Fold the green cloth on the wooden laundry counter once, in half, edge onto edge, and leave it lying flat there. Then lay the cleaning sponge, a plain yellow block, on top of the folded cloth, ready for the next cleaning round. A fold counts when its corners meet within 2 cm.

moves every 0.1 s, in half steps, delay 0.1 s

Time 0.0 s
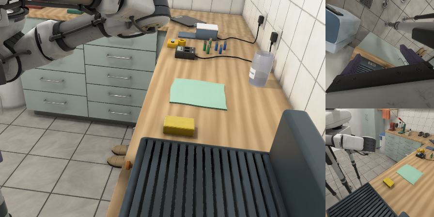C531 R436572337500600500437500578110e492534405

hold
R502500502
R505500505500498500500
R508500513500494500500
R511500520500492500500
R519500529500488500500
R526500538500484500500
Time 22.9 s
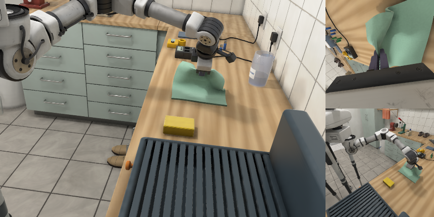C531 R542608496508582557489557419004e453546490

hold
hold
hold
hold
hold
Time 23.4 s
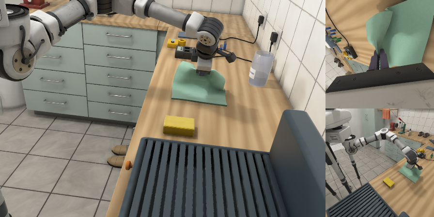C531 R542608496508582557489557419004e453546490

hold
hold
hold
hold
R500500498504500499500
R497498496508500499500
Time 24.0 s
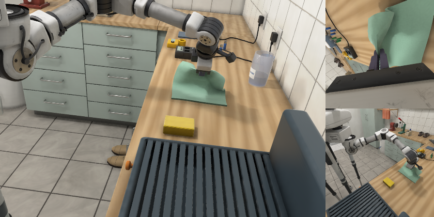C531 R542608496508582557489557419004e453546490

R499496494512500498500
R499496494518500499500
R498496490526500498500
R498496486530500495500
R499496484534500495500
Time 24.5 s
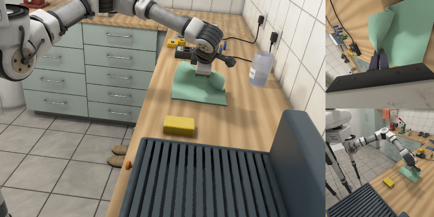C531 R542608494509572569490570429004e456544487

R497496484536500496500
R499496484536500496500
R497498484534500497500
R497502484534500497500
R499502482536500494500
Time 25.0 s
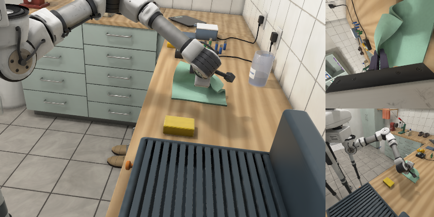C531 R541607491512549586493587451004e463543482

R499502482536500494500
R497502484532500495500
R498502488526500496500
R498502490522500498500
R499502494516498499500
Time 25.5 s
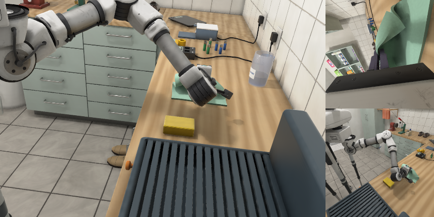C531 R541607486514520597498598480004e473547474

R501502496510500498500
hold
hold
hold
hold
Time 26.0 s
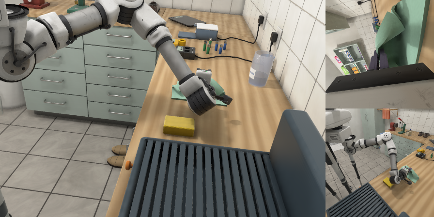C531 R541608485514514598498599486004e475548473

hold
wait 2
R500500500500500500500
R500502502498500500500
R501506506494500501500
R501510508492500501500
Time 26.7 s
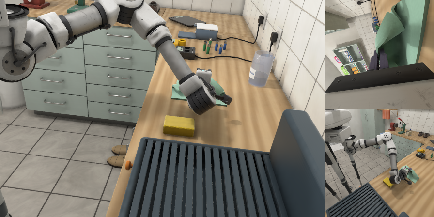C531 R541608485514515598498599485004e474548473

R501514508488500502500
R501516508486500502500
R501516508484500501500
R501518506482500501500
R500518502480500503500
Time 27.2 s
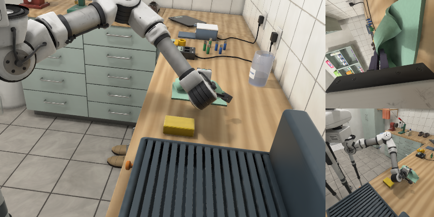C531 R541612487513526596497597474004e472548476

R500518500480500503500
R500518498480500503500
R499520496482500503500
R499518494482500503500
R499516494482500501500
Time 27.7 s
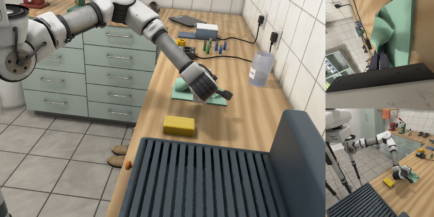C531 R541616487512542590494591458004e469549480

R499514494486500500500
R499512494490500502500
R499508496492500503500
R500504498
hold
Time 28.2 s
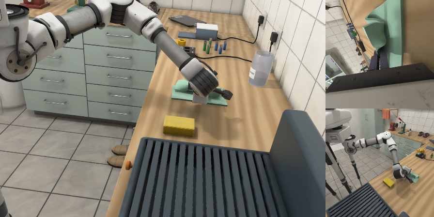C531 R541620486511552585493585448004e467550482

hold
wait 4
R500500500498500500514
R500498502498500500505
R501494504500500500513
R501492504
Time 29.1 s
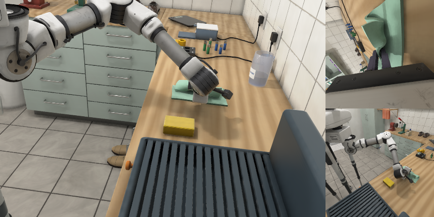C531 R541620486511553584493585447017e466550482

R501492504500500498509
R501490506
R501490506500500500511
R501490506
R501490506500500500511
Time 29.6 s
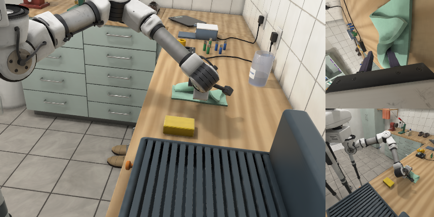C531 R541617487512553584493585448038e465549482

R501490508
R501490508500500500511
R499490508
R499488506500500500509
R501488506
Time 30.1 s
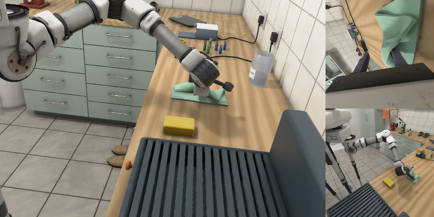C531 R542614490512553584493585447070e464547483

R503490506
hold
hold
hold
R500500498500500500497
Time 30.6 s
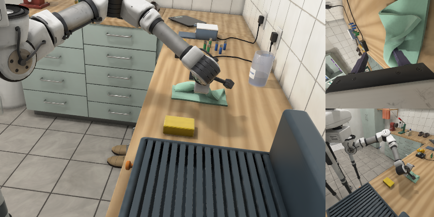C531 R542613490512553584493585447070e463546483

R501502496
R505504491500500500493
R508504489
R512504484500500500497
R515504481
R519506477500500500496
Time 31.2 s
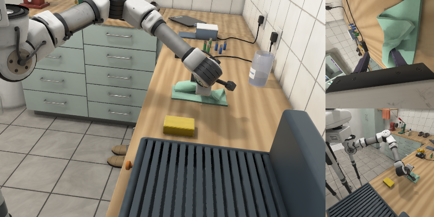C531 R544614487512553584493585447060e467547481

R522506476
R524506474500500500497
R524506476
R525506478500500500496
R521504480
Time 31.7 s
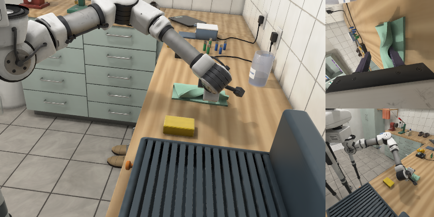C531 R549615481511553584493585447053e472550477

R516504483500500500496
R510504488
R507506493
hold
hold
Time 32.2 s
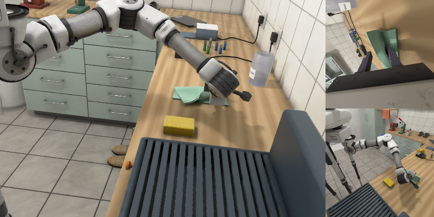C531 R553616477511553584493585447045e476552473

hold
hold
hold
hold
hold
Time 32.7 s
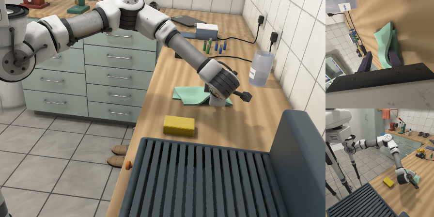C531 R553617477511553584493585447045e476552473

R498500500
R494500501
R486500502
R480500503
R476500504
R474502502
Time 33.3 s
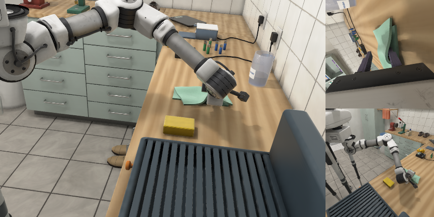C531 R551617478511553584493585448045e474551475

R474502502
R476502504
R484500503
R490500502
hold
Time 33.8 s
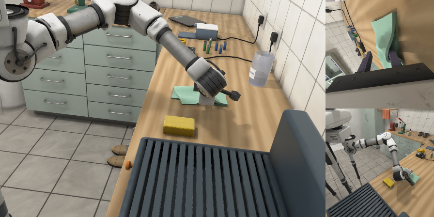C531 R545617479512553584493585447045e471550478

hold
hold
hold
R499500496498500500500
R501502494494500501500
R502504489488500502500
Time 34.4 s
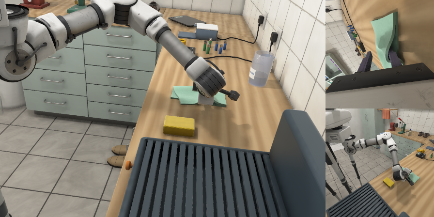C531 R544617478511554583493584447045e470550478

R502504486484500503500
R501504482480500503500
R501504480478500503500
R501504480478500503500
R498504478478500502500
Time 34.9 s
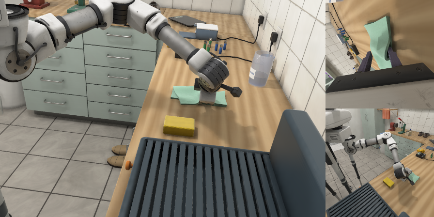C531 R544618474509567573491574433045e469550480

R497502478478500502500
R497502480482500503500
R498500486488500502500
R498500490492500501500
R497498494494500501500
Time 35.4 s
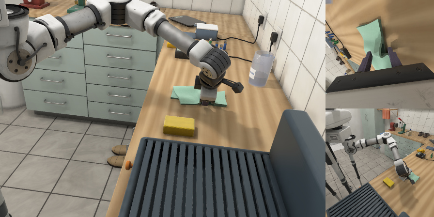C531 R544618469508578562490563423045e467551482

R497496494494500501492
R494492491492500501500
R490490487488500502484
R482490487484500503500e481506517
R478492489482500501492
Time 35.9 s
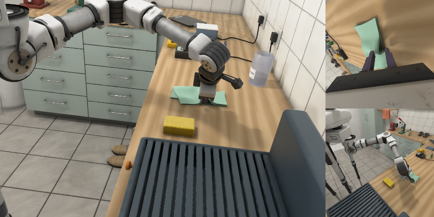C531 R542617466507583555489556418029e465551484

R476496492480500503500
R473498496480500503492
R468500503482500503500
R465502508482500503495
R467504507482500503500
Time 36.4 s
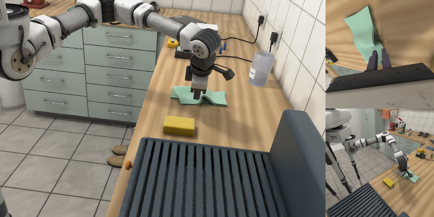C531 R533616466505592539487539409006e454553491

R469506507484500503494
R477506506490500502500
R486506502494500501500
R494504499
hold
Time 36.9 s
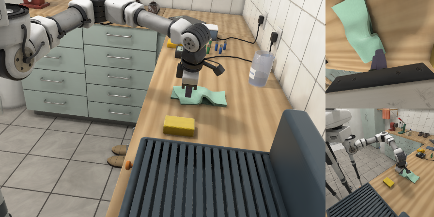C531 R528617467504595531487531406000e448555495

hold
R498504502
R497508505
R495516505
R495522505
R495526507
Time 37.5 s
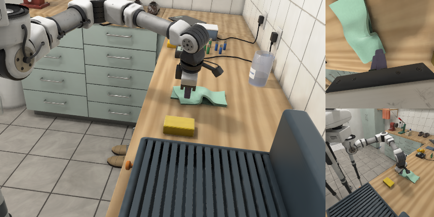C531 R528619467504595531487531406000e448556495

R495524507
R496518503
R498512500
R498506500
R496504501
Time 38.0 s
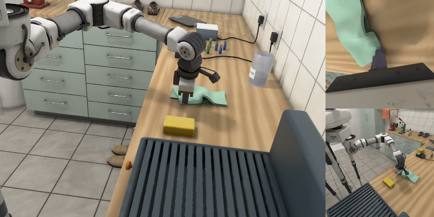C531 R527624468504595531487531406000e447559496

R492504501
R490504502
R486502504
R485504505
R484504503
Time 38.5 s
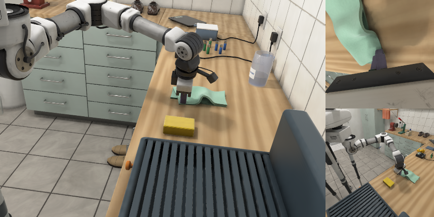C531 R525624469504595531487531406000e445559497

R482502503
R482502503
R482502503
R482502503
R483504505
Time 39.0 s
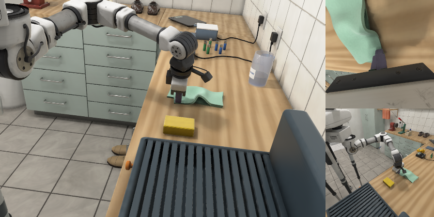C531 R520624469505595531487531406000e440558499

R486504504
R488504504
R492504503
R494504501
R496504501
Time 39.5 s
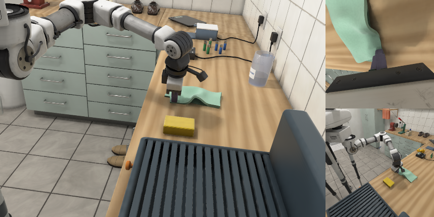C531 R517624470505595531487531406000e438558499

hold
hold
R498500500
R498496500
R500490502498506500500
R500484500498514500500
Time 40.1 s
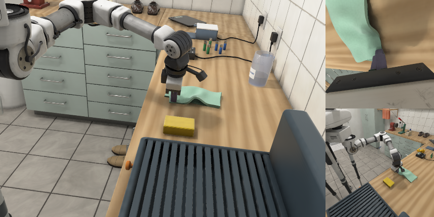C531 R517624470504595530487531406000e437557500

R502480500496524501500
R504478499494530501514
R506478501494532503510
R506480501494532503518
R508482501494532503500
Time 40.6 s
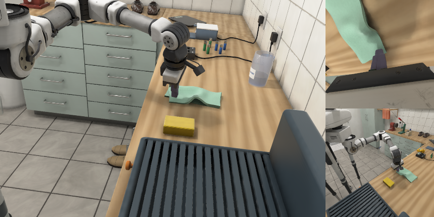C531 R518619470509596525466527410000e434556500

R510484500494534503515
R514484498494534503500
R514486500496532503512
R514490500496532503500
R516492499494532503509e504514501
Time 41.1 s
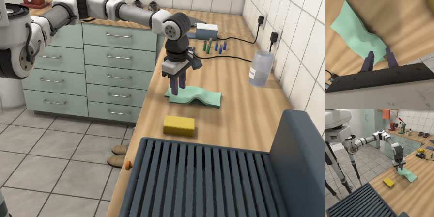C531 R521614470513598517437521425036e432556501

R520494499495532505500
R520498499497534505509
R522502498497534505500
R522502500497532505509
R524504500497532505500
